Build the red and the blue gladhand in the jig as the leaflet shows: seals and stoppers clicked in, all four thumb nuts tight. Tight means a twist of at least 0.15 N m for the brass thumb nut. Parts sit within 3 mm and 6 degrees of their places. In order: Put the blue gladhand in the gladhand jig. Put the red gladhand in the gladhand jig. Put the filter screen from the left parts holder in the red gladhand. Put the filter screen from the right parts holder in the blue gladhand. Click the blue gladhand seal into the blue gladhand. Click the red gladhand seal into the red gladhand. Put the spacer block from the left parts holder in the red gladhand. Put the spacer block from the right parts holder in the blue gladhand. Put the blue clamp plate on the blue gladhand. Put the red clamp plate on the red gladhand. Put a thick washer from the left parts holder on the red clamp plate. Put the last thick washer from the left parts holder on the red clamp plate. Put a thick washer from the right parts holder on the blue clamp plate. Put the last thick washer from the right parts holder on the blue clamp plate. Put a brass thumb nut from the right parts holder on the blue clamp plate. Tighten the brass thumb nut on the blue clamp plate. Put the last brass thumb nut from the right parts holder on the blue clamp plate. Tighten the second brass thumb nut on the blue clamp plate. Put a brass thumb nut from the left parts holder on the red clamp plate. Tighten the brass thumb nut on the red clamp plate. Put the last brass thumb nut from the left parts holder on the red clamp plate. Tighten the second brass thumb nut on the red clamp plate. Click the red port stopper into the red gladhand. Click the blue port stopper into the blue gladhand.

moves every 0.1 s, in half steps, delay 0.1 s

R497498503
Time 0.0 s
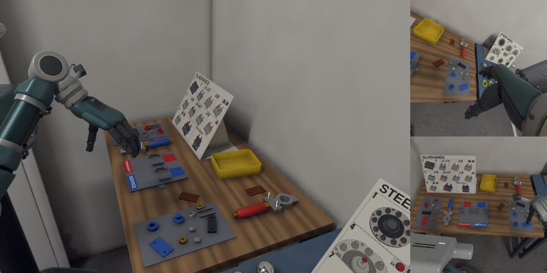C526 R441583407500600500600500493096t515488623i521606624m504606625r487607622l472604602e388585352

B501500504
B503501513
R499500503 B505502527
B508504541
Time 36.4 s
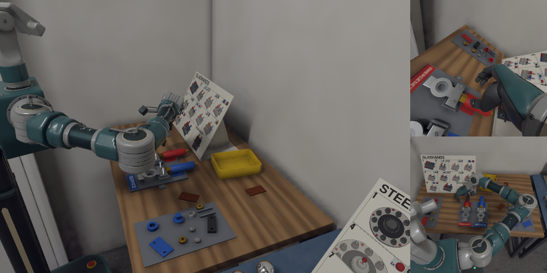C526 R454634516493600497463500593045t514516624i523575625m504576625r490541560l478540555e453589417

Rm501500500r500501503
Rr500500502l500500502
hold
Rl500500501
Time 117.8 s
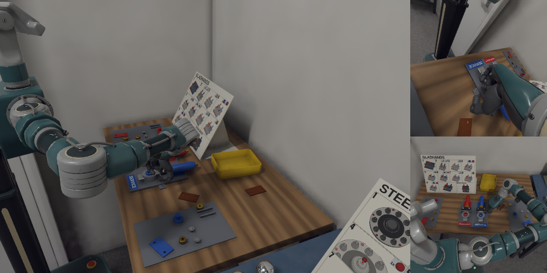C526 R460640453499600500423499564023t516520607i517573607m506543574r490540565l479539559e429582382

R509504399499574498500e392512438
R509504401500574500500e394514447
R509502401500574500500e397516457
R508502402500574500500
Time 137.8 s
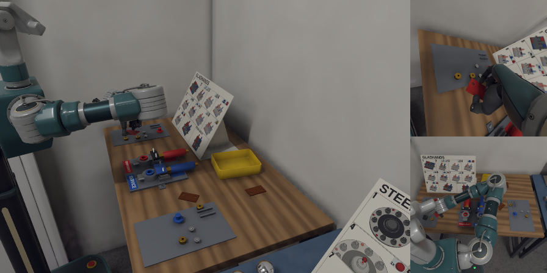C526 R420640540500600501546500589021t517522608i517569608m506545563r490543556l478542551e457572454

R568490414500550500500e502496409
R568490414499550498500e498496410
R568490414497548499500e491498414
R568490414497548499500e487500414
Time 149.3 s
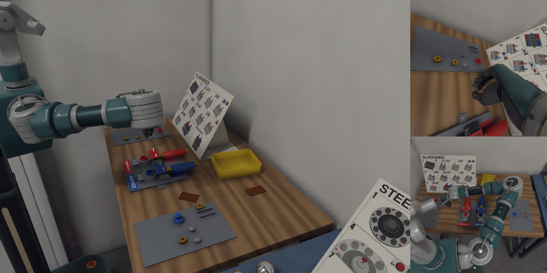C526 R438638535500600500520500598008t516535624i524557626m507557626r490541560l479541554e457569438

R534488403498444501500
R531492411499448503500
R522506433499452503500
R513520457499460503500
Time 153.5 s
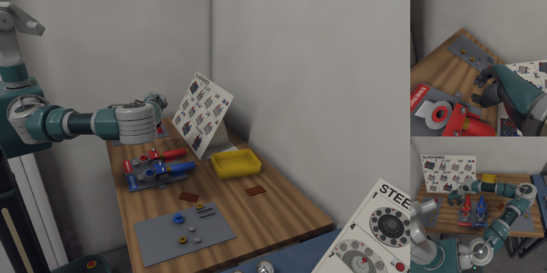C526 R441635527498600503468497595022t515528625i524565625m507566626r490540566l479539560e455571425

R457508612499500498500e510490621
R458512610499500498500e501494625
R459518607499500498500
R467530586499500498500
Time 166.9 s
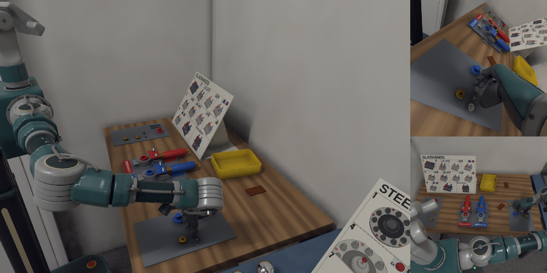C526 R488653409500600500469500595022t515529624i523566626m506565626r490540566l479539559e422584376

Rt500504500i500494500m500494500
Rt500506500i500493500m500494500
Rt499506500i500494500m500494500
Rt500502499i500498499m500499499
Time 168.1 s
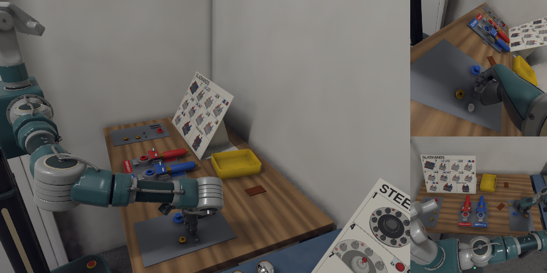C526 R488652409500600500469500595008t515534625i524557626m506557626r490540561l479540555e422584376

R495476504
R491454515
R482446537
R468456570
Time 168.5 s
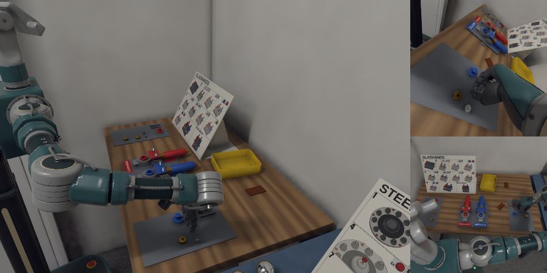C526 R487647410500600500469500595008t515534625i524557626m506557626r490541559l479541553e421583375

R459474594
R456482604
R455488602
R455490602
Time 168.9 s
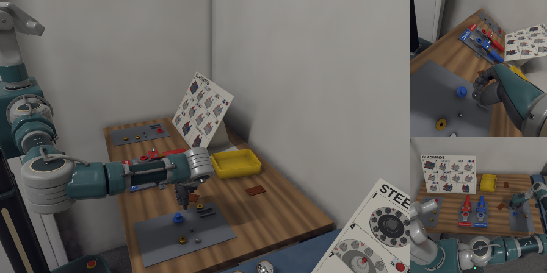C526 R481641427501600499468501595008t515534625i524557626m506557626r490541559l479541553e418583374

R455490602
R456488604
R456488604
R455490602
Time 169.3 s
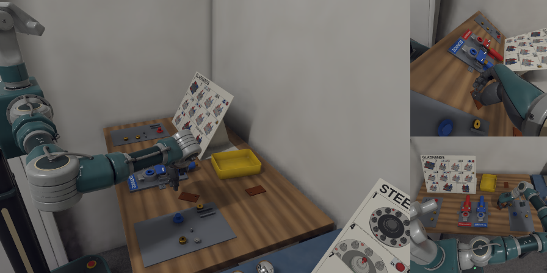C526 R472639447500600499468501595008t515534625i524557626m506557626r490541559l479541553e421583376

R455490602
R455488602
R456488604
R457488602
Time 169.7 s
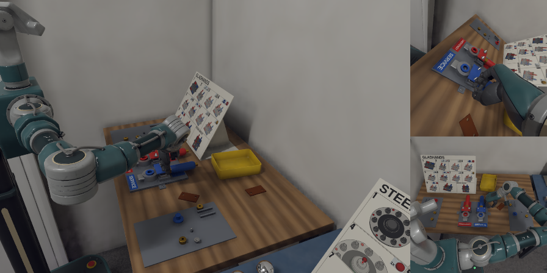C526 R464637468500600499468501595008t515534625i524557626m506557626r490541559l479541553e428583381

R462500586t502507498
R474516558
R485522529
R492512510
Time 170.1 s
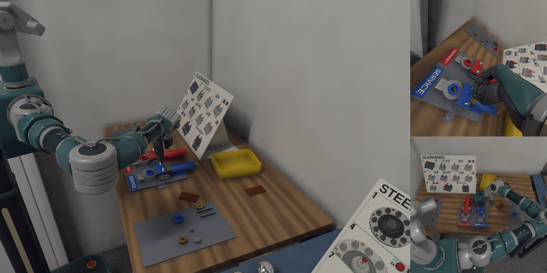C526 R457637485500600499468501595008t516534625i524557626m506557626r490541559l479541553e436584389

hold
hold
hold
hold
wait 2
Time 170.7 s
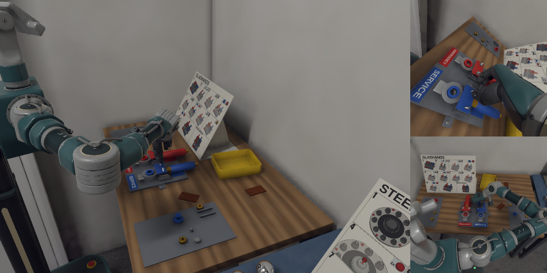C526 R456639486500600500468500595008t516534625i524557626m506557626r490541559l479541553e437584390

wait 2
R497506499503500503500
R497514499507500506500
R497518499506500504500
R496514500
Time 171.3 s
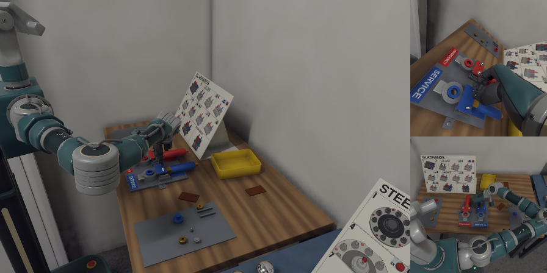C526 R456641486497600503469496595008t516534625i524557626m506557626r490541559l479541553e436585389

hold
hold
hold
Rt500503499i500498499m500498499
Rt500499500i500499500m500499500
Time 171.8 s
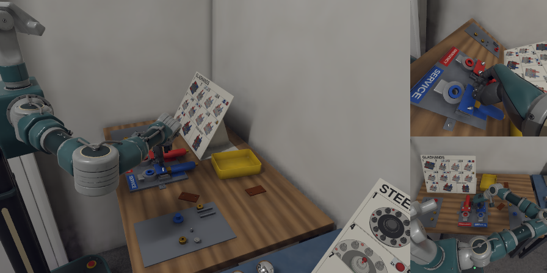C526 R456642486498600503468496595008t516534625i524557626m506557626r490541559l479541553e436585389

Ri500501500m500501500
Rt500499500i500502500m500502500
Rt500498500i500503500m500503500
Rt500497500i500503500m500503500
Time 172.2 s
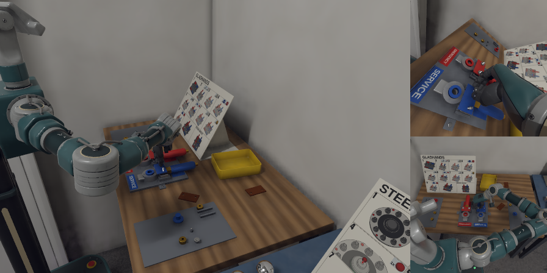C526 R456642486498600503468496595011t516533625i524558626m506558626r490541559l479541553e436585389

Rt500495500i500507500m500507500r500500502l500500502
Rt500497500r500498503l500500503
Ri500504500r500498503
Rr500499503
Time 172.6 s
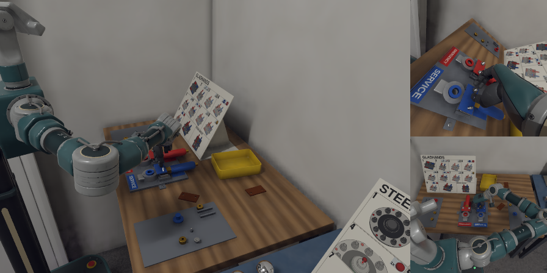C526 R456642486498600503468496595022t516528625i524565626m506565626r490541561l479541555e436585389

Rl500500502
Rt499500500r500500502
Ri500499499m500499499r500500502
R498498501l500499501
R498496501r500501501l501498502
R498492501
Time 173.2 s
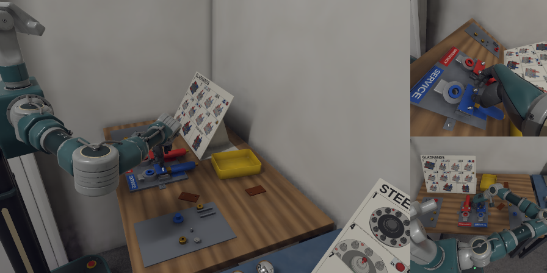C526 R456642486498600503468496595022t515528625i524565625m506565625r490540566l479540559e436585389

R499480494l500499501
R505460482
R516454458
R528470428
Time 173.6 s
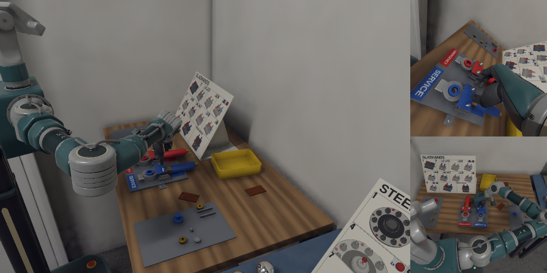C526 R457637483498600503468496595022t515528625i524565625m506565625r490540566l478539560e435584388

R535492404497500499500
R540502396
R540502396
R541502397
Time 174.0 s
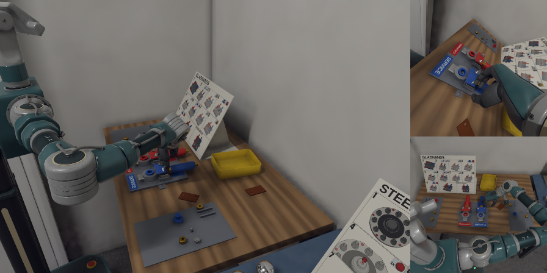C526 R466635462498600503468497595022t515528625i524565625m506565625r490540566l478539560e425583379

R539502398497500499500
R539504398
R540504396
R540504396
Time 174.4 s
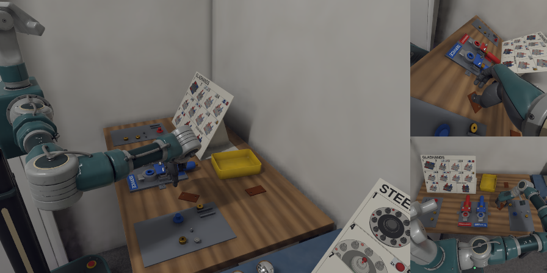C526 R474636441499600502469498595022t515528625i524565625m506565625r490540566l478539560e419582375

R541502397497500499500
R539502398
R538502397
R540502396497500499500
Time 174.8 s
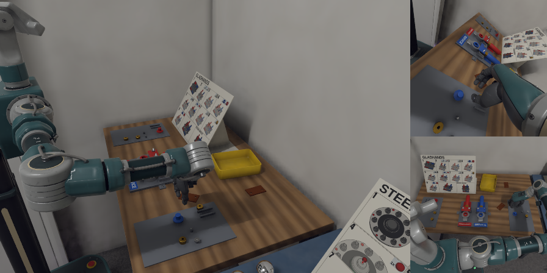C526 R482636423499600502469498595022t515528625i524565625m506565625r490540566l478539560e418581374

R540508400
R538516405
R527530426497500499500
R516540458
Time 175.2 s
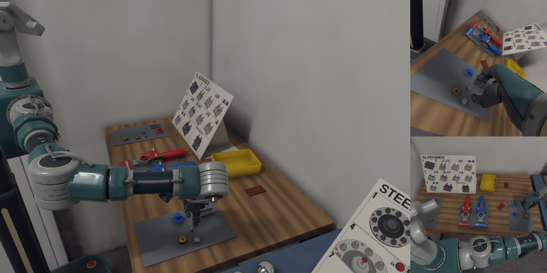C526 R491640401500600501469499595022t515528625i524565625m506565625r490540566l478539560e423583377

R504536485
R497520499
R496504502497500499500
hold
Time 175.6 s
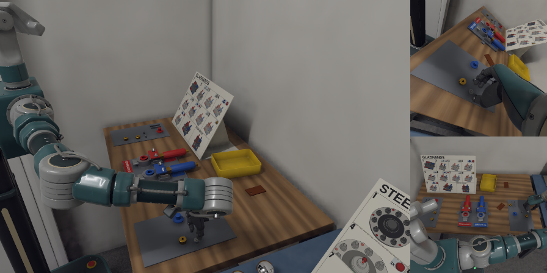C526 R492645399500600500469500595022t515528625i524565625m506565625r490540566l478539560e424583378

hold
hold
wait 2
R496518502
R496538502
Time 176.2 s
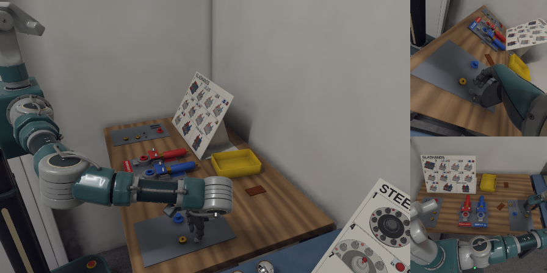C526 R492645399500600500469500595022t515528625i524565625m506565625r490540566l478539560e424583378

R497544499
R497532499
R496516500
hold
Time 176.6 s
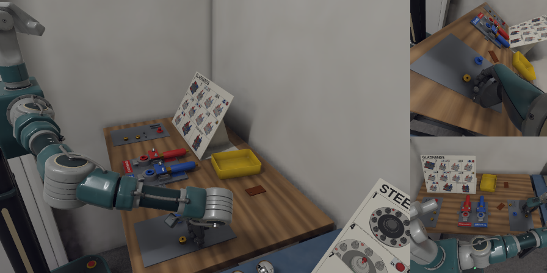C526 R492652399500600500469500595022t515528625i524565625m506565625r490540566l478539560e425584379

hold
hold
R496500502t501501499
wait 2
R496498502
hold
Rt500502500m500499500
Rt500504500i499499500m500498500r500500497l501501498
hold
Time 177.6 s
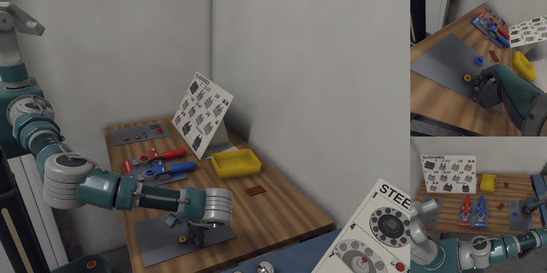C526 R492653399500600499469501595020t515530624i524565625m506564625r490540566l478539560e425584379

Rt500504500i500498500m500498500r500500497l501500497
Ri500498500r500500497l500500498
Rt500503499i500498500m500498499r500500497l500500498
Rt500503499i500497500m500498500l500500498
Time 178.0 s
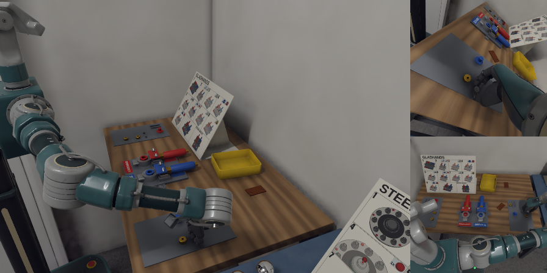C526 R492652399500600499469501595014t515533624i523562625m506562625r490540562l479540556e425584379

Rm500498500r500501498l500501498
hold
Rt500503500m500498500r499501499l500501499
Ri500499500
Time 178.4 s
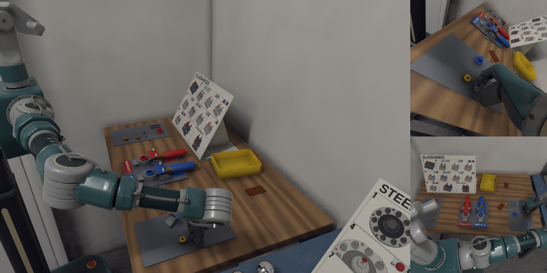C526 R492652399500600499469500595011t515534624i523560625m506560625r491541559l479541554e425584379

Rt500504499
R497498503i500498500m500498500
Rt500505498m500498499
Rt501505499i500498499
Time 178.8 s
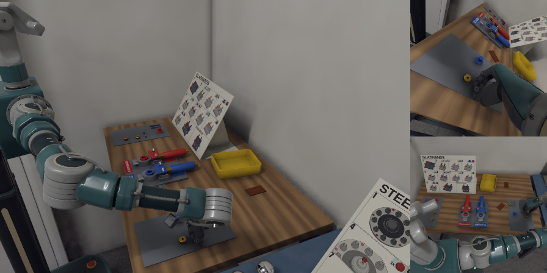C526 R492652399500600499469500595010t515534624i524560625m506559625r490541559l478541554e425584379

hold
hold
hold
hold
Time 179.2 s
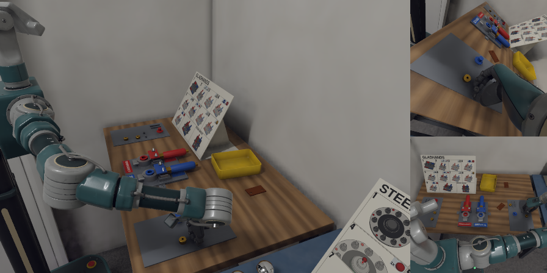C526 R492652399500600499469501595010t515534624i524559625m506558624r490541559l478541554e425584379

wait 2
R496494502
R496490502m500500501
R496488502
R495484504m500499500
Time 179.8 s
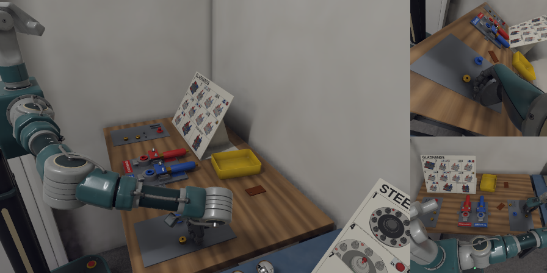C526 R492651399500600500469500595009t515535624i524559625m506558625r490541559l478541554e425584379

R492464510
R488446521t500503499
R475448551i499498500r500500501
R464466580l501499501
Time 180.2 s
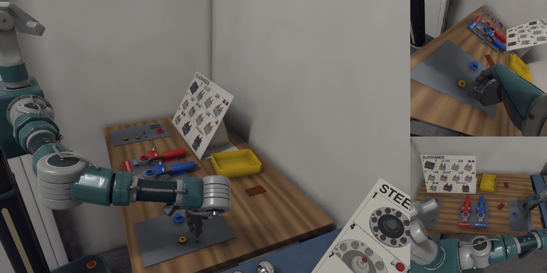C526 R491644402500600499469501595009t515535624i524560625m506558625r490541559l478541554e423583377

R456480600
R455486602
R455488602t500504499
R455488602t500505499i500497499m500498499l500500499
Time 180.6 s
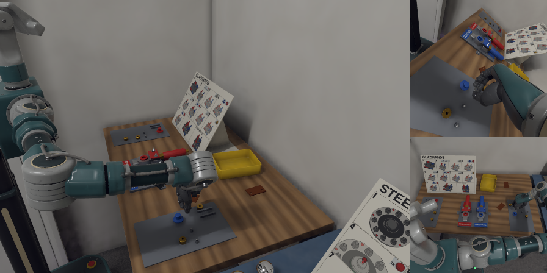C526 R482640421500600499469501595009t515535624i523560625m506558625r490541560l479540555e419581374

R455488602r500501499
R455488602
R455488602
R456488604
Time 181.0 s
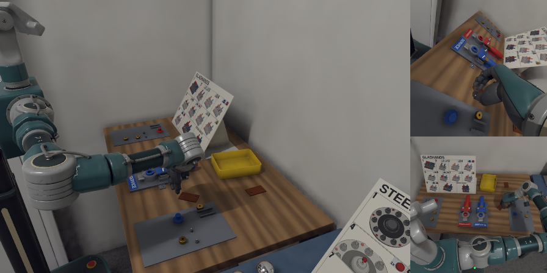C526 R474638442500600499469501595008t515536624i524559625m506558625r490542559l478540554e419581375

R455490602
R455488602502500499500
R456488600
R458492596
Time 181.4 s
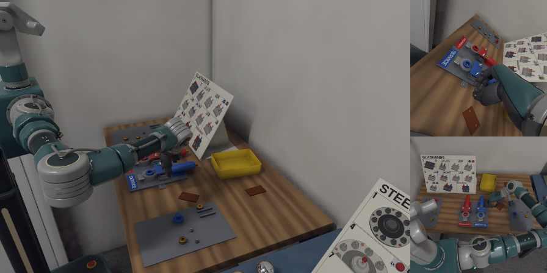C526 R465636462500600499469501595008t515536624i524559625m506558625r490542559l478540554e424583378

R467506572
R479520545
R489518518
R494508505
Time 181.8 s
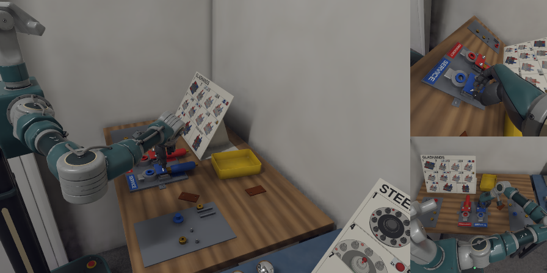C526 R460638475500600499469501595008t515536624i524559625m506558625r490542559l478540554e431586384

hold
hold
Rt502505498l500501500
hold
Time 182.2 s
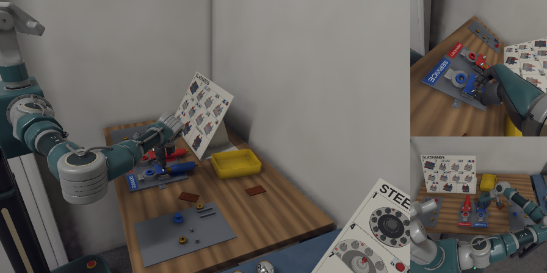C526 R460639475500600500469500595008t515536624i524559625m506558625r490542559l478540554e431586384

hold
hold
hold
R499504498507498501500
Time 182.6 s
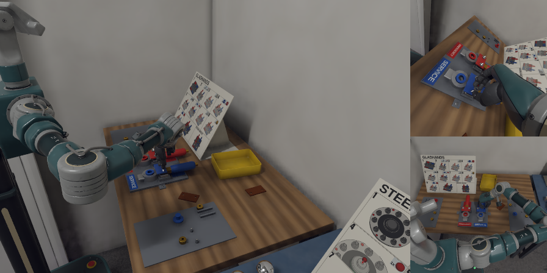C526 R460639475500600500469500595008t516536623i524559625m506558625r490542559l478541554e431586384

R500510496511498504500
R500512496508500503500
R497510499t500504499i499497499
R496508502
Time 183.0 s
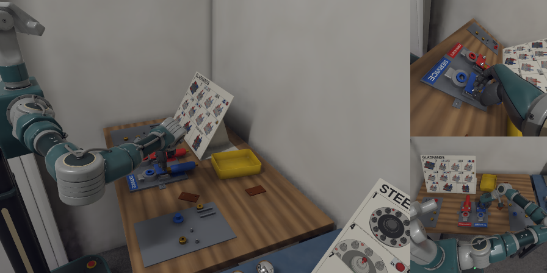C526 R460641474498600505468495595008t516536623i524559625m506558625r490542559l478541554e430586383

R496508502
R498506501
hold
hold
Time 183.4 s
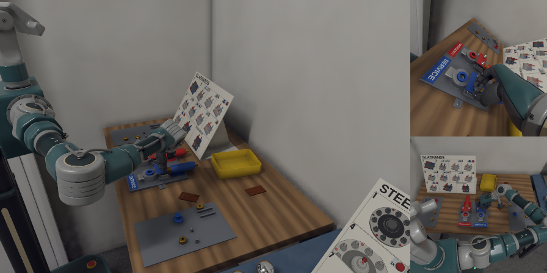C526 R460642475498600505468495595008t516535624i524559625m506558625r490542559l478541554e430586383

hold
Rt500502500i500499500m500499500
Rt500501500i500499500m500499500
Rt500499500i500501500m500501500
Rt500498500i500502500m500502500
